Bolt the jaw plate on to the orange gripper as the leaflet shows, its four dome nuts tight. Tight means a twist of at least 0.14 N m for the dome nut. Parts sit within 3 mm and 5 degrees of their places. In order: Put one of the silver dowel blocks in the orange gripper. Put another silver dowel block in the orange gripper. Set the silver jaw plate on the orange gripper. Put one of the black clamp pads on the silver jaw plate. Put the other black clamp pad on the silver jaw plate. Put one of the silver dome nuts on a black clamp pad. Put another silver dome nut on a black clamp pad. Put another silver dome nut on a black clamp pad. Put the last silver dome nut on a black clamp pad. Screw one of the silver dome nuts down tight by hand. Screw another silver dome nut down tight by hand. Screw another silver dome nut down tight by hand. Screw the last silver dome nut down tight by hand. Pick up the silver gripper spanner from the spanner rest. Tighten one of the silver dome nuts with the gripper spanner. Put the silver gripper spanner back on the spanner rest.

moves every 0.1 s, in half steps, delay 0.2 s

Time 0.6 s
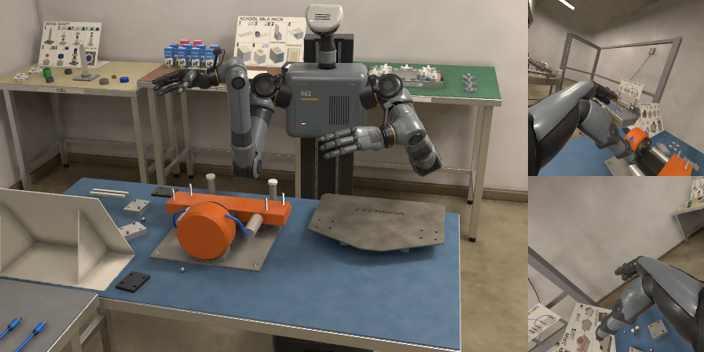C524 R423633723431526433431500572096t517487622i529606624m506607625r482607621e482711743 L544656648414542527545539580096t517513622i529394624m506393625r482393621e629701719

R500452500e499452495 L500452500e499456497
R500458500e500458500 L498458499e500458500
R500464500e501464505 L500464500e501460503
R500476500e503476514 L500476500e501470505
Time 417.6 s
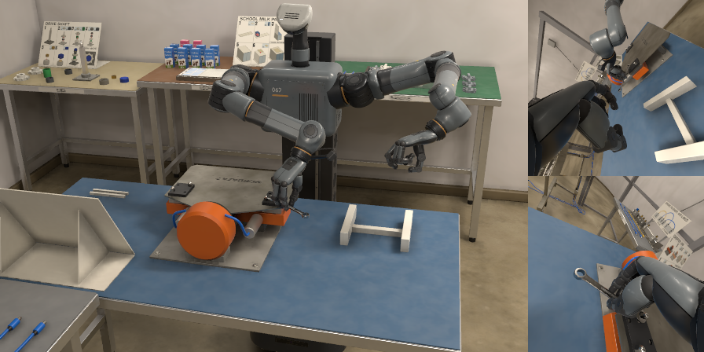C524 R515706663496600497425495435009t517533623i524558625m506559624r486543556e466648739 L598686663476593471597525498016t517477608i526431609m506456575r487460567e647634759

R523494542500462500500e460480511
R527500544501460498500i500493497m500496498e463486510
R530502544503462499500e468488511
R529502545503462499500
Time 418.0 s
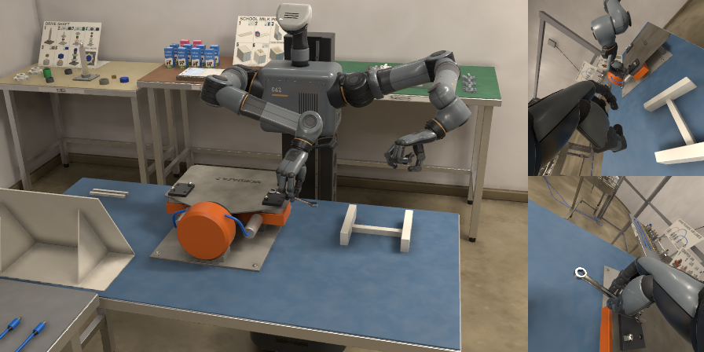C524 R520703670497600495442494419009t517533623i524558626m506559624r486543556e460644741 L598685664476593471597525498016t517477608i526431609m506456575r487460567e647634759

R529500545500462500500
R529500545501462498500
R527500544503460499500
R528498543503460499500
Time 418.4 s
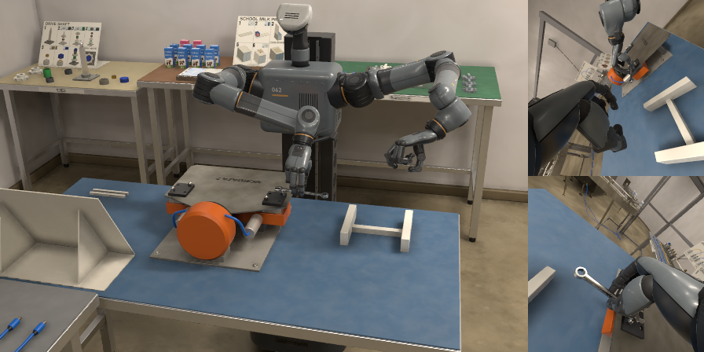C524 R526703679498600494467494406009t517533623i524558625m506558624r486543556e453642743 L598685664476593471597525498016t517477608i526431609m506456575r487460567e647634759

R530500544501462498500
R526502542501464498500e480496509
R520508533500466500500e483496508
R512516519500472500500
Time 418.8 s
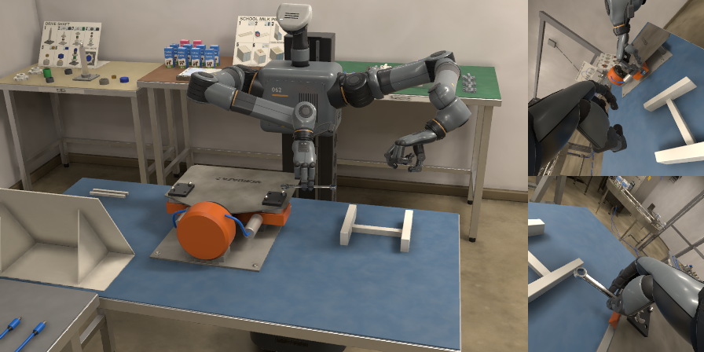C524 R533703689500600495496495400009t517533623i524558625m506558624r486543556e448642745 L598685664476593471597525498016t517477608i526431609m506456575r487460567e647634759

R505522508501484498500 L500500500
R501520503501494498500
hold
hold
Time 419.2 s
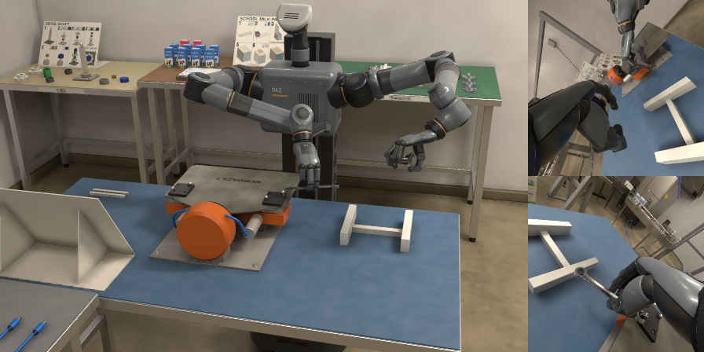C524 R535707692501600495513495401009t517533623i524558625m506558624r486543556e445643746 L598685664476593471597525498016t517477608i526431609m506456575r487460567e647634759

R500500500
hold
hold
hold
R495500501500490500500
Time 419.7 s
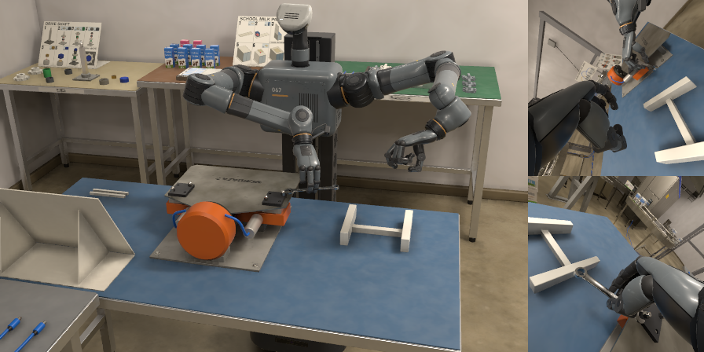C524 R535708692501600495513495401009t517533623i524558625m506558624r486543556e445644746 L598685664476593471597525498016t517477608i526431609m506456575r487460567e647634759

R492502502500480500500
R490502501
R489502498500494500500
R492502498
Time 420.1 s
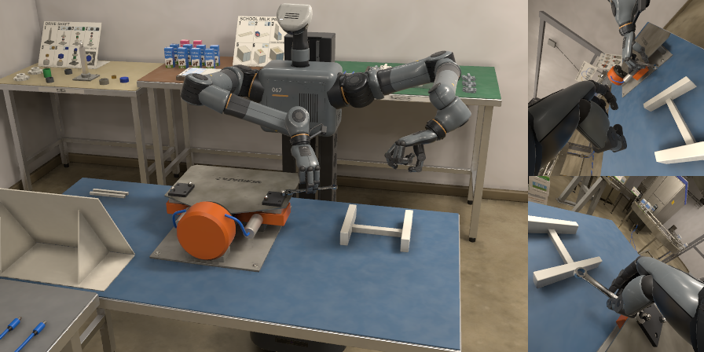C524 R534708692501600495521495402009t517533623i524558625m506558624r486543556e443644747 L598685664476593471597525498016t517477608i526431609m506456575r487460567e647634759

R493502496
R490502494500504500500
R492500493500506500500
R492500493500506500500
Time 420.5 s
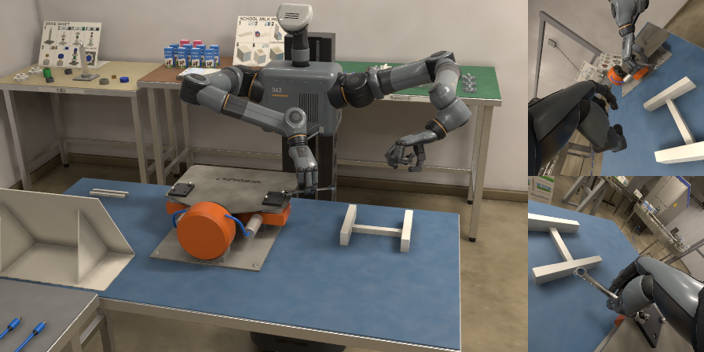C524 R532709692501600495522495403009t518532623i524558625m506558624r486543556e441644748 L598685664476593471597525498016t517477608i526431609m506456575r487460567e647634759

R495498492500506500500
R497500493500506500500
R496498495500506500500t500511497m500497499
R496500495500506500500
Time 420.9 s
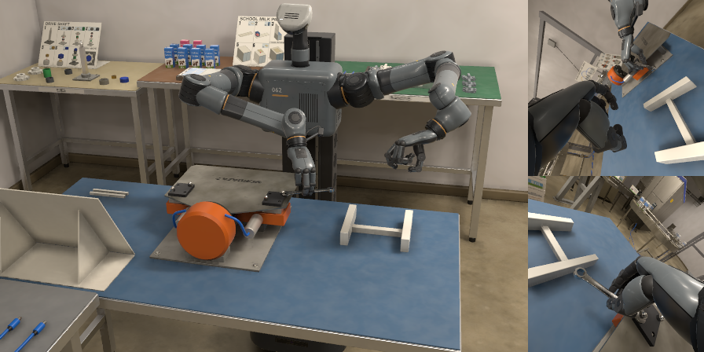C524 R531709690501600495518495402009t518532623i524558625m506558624r486543556e441645748 L598685664476593471597525498016t517477608i526431609m506456575r487460567e647634759

R496498495500506500500
R498500496500506500500
R497500493500508500500
R496500491500514500500
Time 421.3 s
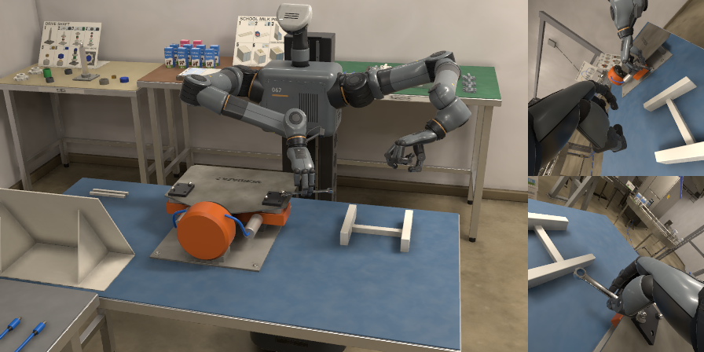C524 R530709689501600495513495401009t517533623i524558625m506558624r486543556e442645748 L598685664476593471597525498016t517477608i526431609m506456575r487460567e647634759

R498498487499518502500
R498498485499520502500e522494490
R497500482500522500500e522496490
R496500479498522499500t502513496i500497499m500499500e522500490
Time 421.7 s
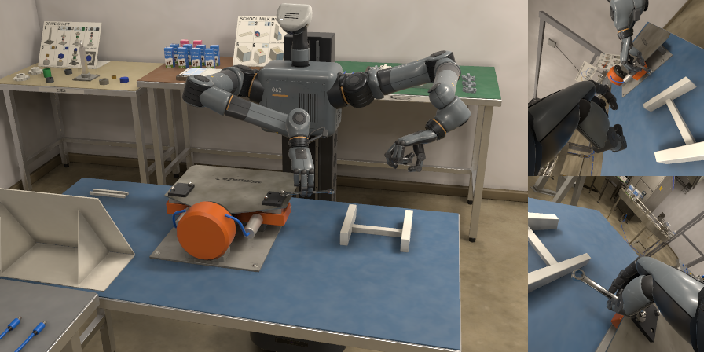C524 R531709688500600495503495400009t516531624i524556624m506558624r486543556e444645746 L598685664476593471597525498016t517477608i526431609m506456575r487460567e647634759

R496500479497520501500
R498498485499514502500
hold
Ri500499500
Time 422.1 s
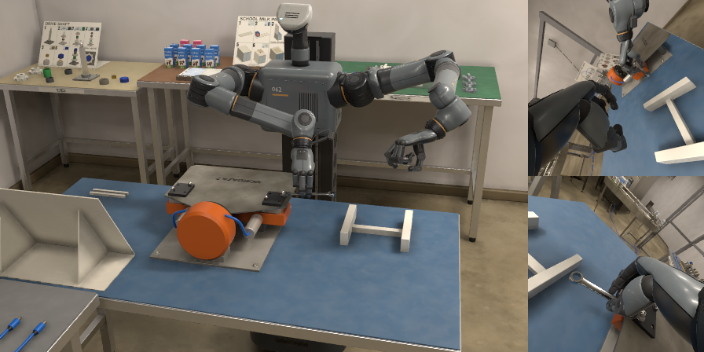C524 R530709685499600495489495401010t516529624i524555624m506557624r486543556e448645744 L598685664476593471597525498016t517477608i526431609m506456575r487460567e647634759

R495500492498500499500
hold
hold
hold
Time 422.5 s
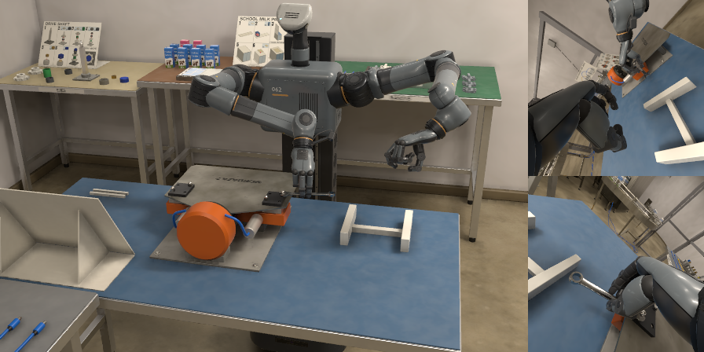C524 R530709685500600495488495401010t516529624i524555624m506557624r486543556e449645744 L598685664476593471597525498016t517477608i526431609m506456575r487460567e647634759

R496500502500484500500
R498500511500470500500
R503500511500476500500t502514496
R509500508i500495498
R521498508
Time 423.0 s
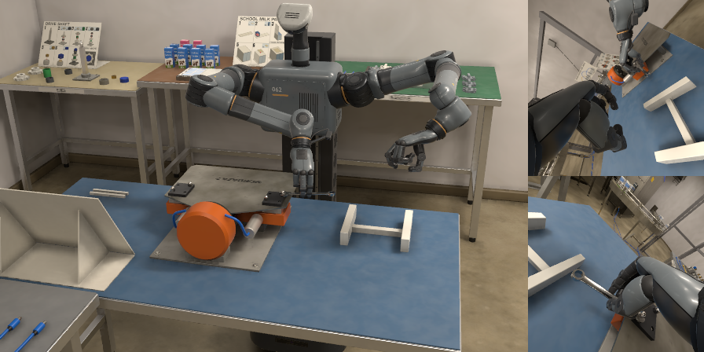C524 R530709686500600495498495400009t517531623i524557625m506558624r486543556e446645745 L598685664476593471597525498016t517477608i526431609m506456575r487460567e647634759

R526494507
R520478505m500497499
R502460501e499472506
R470446496497502501500
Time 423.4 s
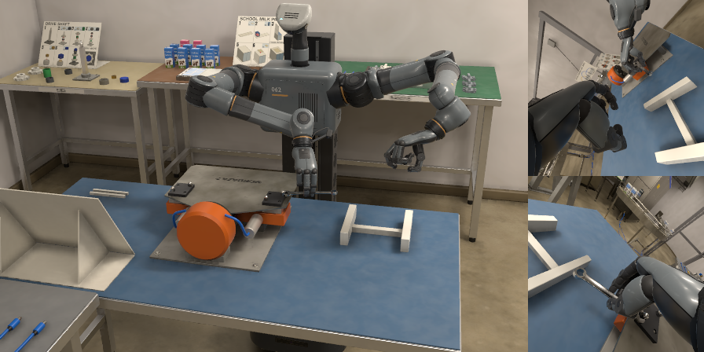C524 R533708688500600495502495400009t517532623i524558625m506558624r486543556e448645745 L598685664476593471597524498016t517477608i526431609m506456575r487460567e647634759

R440444491492502502500
R416462489484504504500
R402484487475504506500
R398496487470504507500e428506550
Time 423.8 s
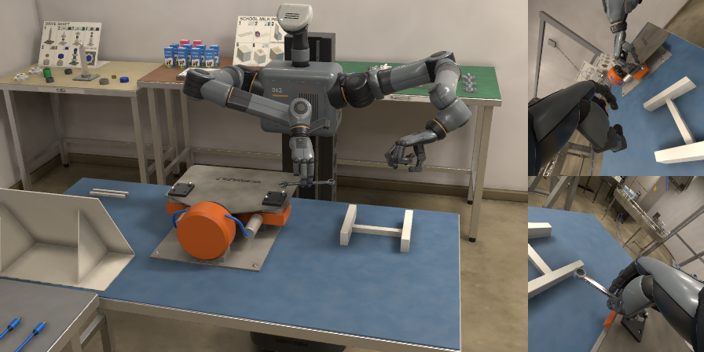C524 R528698687499600492501492400009t517533623i524558625m506559625r486543556e443639748 L598685664476593471597525498016t517477608i526431609m506456575r487460567e647634759

R397498489470504507500e429506555
R400498488473504507500t501510497m500496498e435512557
R398502487475504506500t500502500i500497500e438516560
R396502486484504504500t499493503i500501501m500500501r500497510e444508565
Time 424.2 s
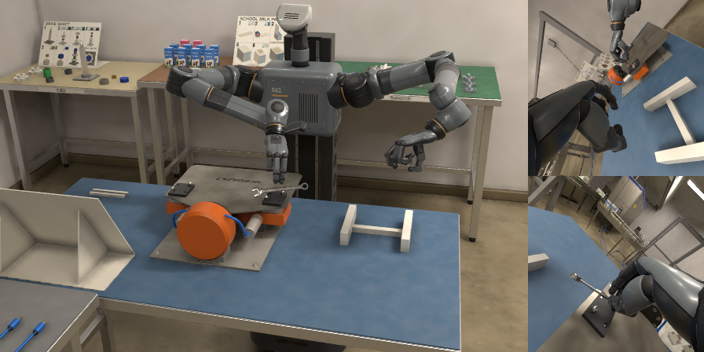C524 R507696684494596472499472404000t518541621i524554623m506556624r486543556e428640759 L598685664476593471597525498016t517477608i526431609m506456575r487460567e647634759

R396498486491504499500t499496503i500498501m500498502
R396498491497504498500t499499502r500498508
R396498498498504499500t500504500m500496500r500500503
R413498505500504500500t500505500
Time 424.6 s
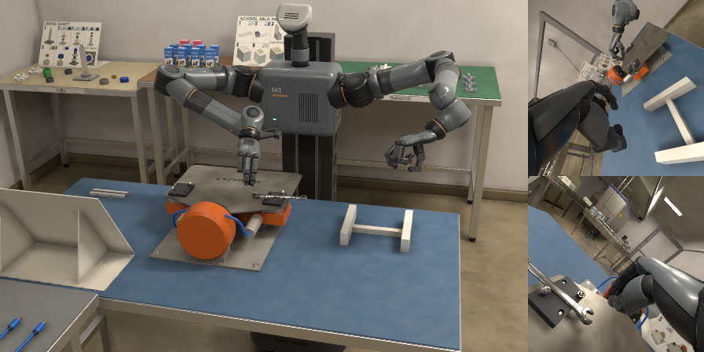C524 R484695681490591460497459409001t517537623i524554625m506555624r487540564e416642773 L598686664476593471597525498016t517477608i526431609m506456575r487460567e647634759

R453500504t500504499i500497499m500498499
Rt501507497i500495498m500497498r500500498
Rt501510496i499494498m500495498r500500497
R501500498t501506498i500497499m500497499
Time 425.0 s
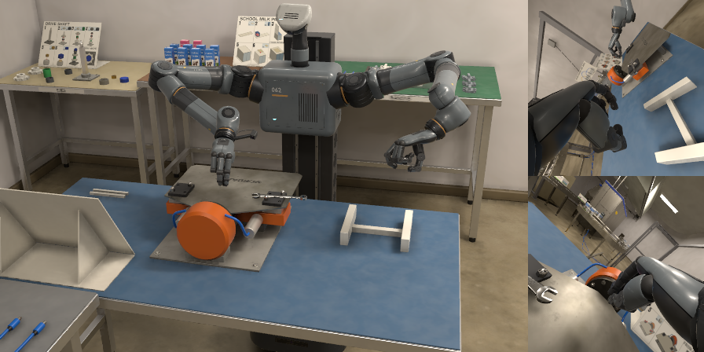C524 R467695681490591459495459409000t517540624i524552625m506551624r487540567e410642786 L598685664476593471597524498016t517477608i526431609m506456575r487460567e647634759

Rt500499501i500506502m500495496
Rt500481504i502524504m500489483
Rt498461502i504539502m500489465r500500501
Rt498462500i504540498m500498459r500500502
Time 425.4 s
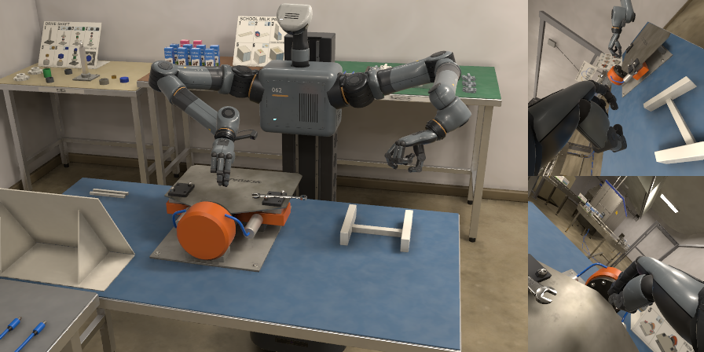C524 R467695681489591459495459409000t517540623i524553625m506549623r487540564e410642785 L598685664476593471597525498016t517477608i526431609m506456575r487460567e647634759

Rt501466496m500504474r500500503
Rt502479496i502517496
Rm500502497
Rm500502497
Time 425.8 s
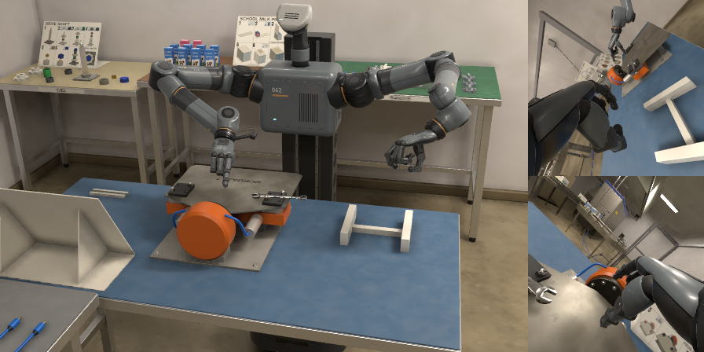C524 R467695681489591459495459409053t515499625i528597626m506541579r487540566e410642785 L598685664476593471597525498016t517477608i526431609m506456575r487460567e647634759

hold
R503500502t500509501i500497501
R515502502504504498500t500515501i499491501
R528502503509508496500t500516497i499489501
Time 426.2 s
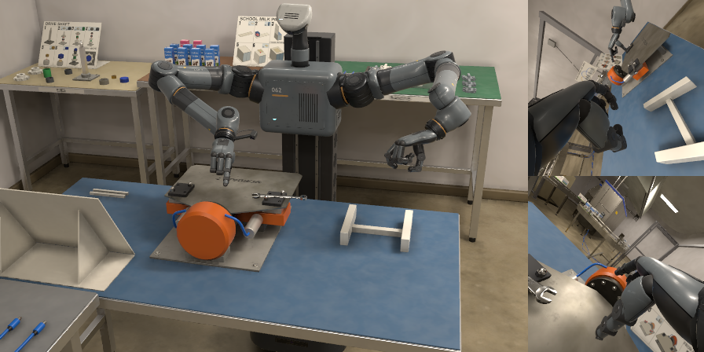C524 R467695681489591459495459409070t517488622i529605624m506544575r487540567e410642785 L598685664476593471597524498016t517477608i526431609m506456575r487460567e647634759

R540502503513512494500t500514491i499489500
R549504504516514493500t500513485i499488493
R552504503516514493500t500511488i499488488
R551502505515514495500t500510493i499489485e536486449
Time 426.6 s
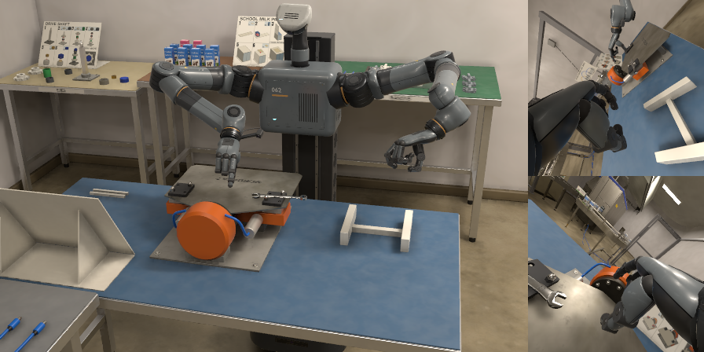C524 R472696682490593465489464407045t517507620i528593625m506544575r487540567e412642780 L598685664476593471597524498016t517477608i526431609m506456575r487460567e647634759

R551504505515516495500t500510498i499490491
R551504505516516493500t500505500i499490496
R551504505518514494500t500503500i499491499
R549506504518514494500
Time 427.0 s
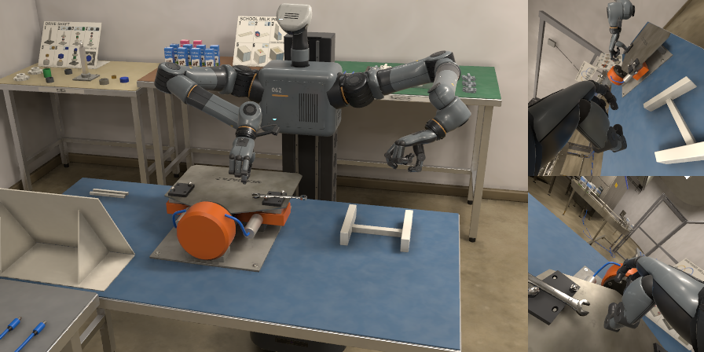C524 R483697683492597477477476406023t517520608i527577610m506544575r487540567e419640769 L598685664476593471597524498016t517477608i526431609m506456575r487460567e647634759

R549508504516516493500
R548512501516516493500t500501500e543498460
R545518499516514493500t500499500e543500463
R539524498513512494500t500500499i500497499m500500499r500500499
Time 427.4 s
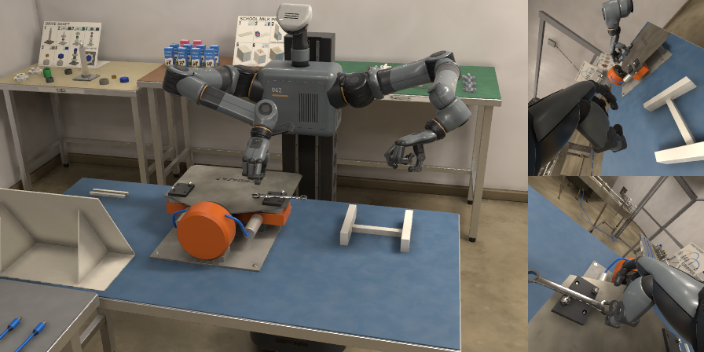C524 R494699684496599491466490407016t517524608i526568609m506544575r487540567e427640760 L598685664476593471597524498016t517477608i526431609m506456575r487460567e647634759

R531526495507506497500t500502500i500499500m500499500r500500499
R522526495t500502499i500498499m500500499
R514520497t500501500i500501500m500500501r500500501
R508510498r500500501
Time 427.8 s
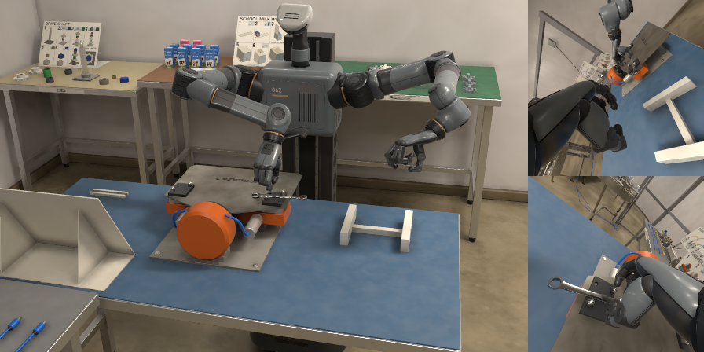C524 R503703684500600500458500409014t518524607i526566609m506544574r487540566e435641753 L598685664476593471597524498016t517477608i526431609m506456575r487460567e647634759

hold
R500500500
hold
hold
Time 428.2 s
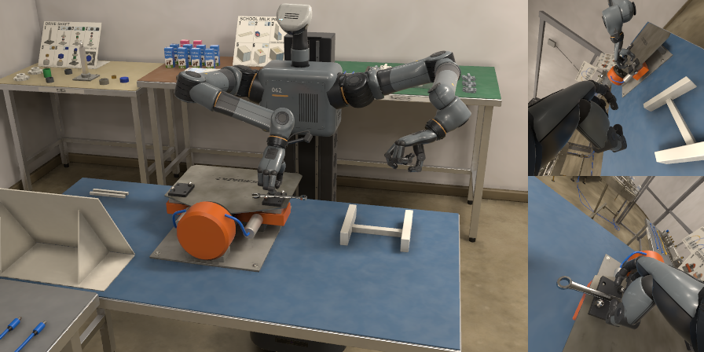C524 R505706683500600500458500409014t518525607i526567608m506544575r487540567e437643751 L598685664476593471597525498016t517477608i526431609m506456575r487460567e647634759

hold
R500508500
R497516501
R497522501
R497524501
R500520500
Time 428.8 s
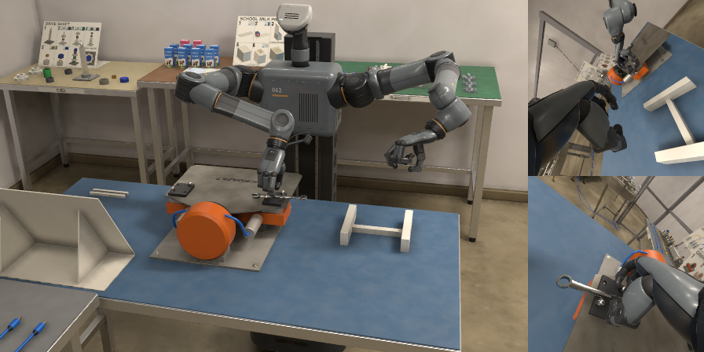C524 R505708683500600500458500409014t518525607i526567608m506544575r487540567e437644751 L598685664476593471597525498016t517477608i526431609m506456575r487460567e647634759

R500514500
hold
Ri500500501
Rt500500501i500500501
